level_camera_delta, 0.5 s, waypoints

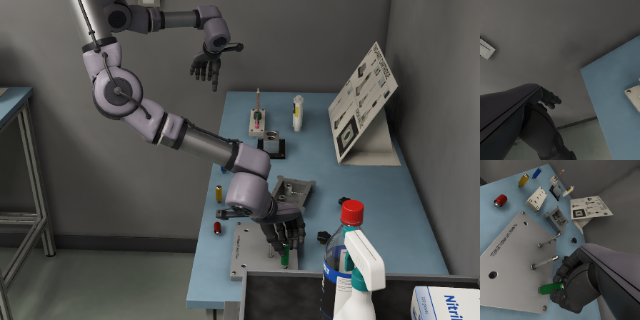R 96 824 1100, 30 95 -12, 39 -1 92, 10, tips 15 33 124, 21 58 126, 5 58 125, -11 52 121, -29 53 109. L -105 742 1916, -8 100 -6, 29 -3 -96, 96, tips 15 12 123, 26 -105 124, 5 -106 125, -16 -106 122, -40 -102 103. Base. Camera 898, 0 48 88, 100 0 0

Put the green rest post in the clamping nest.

R500513500500500500490t502515495i499489496m500494497r500500500l500501500 L500500500 B500500500
